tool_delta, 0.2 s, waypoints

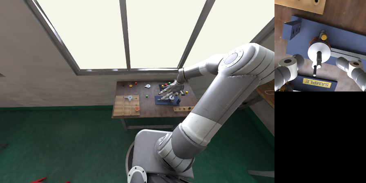R 344 738 498, 0 100 0, -98 0 -18, 57, tips 0 -41 176, 30 125 157, 0 39 178, -30 124 157. Base. Camera 1596, 0 81 59, 100 0 0

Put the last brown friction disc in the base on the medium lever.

R504519472500501500503t500499500i500500500m500500500r500500500 B500500500
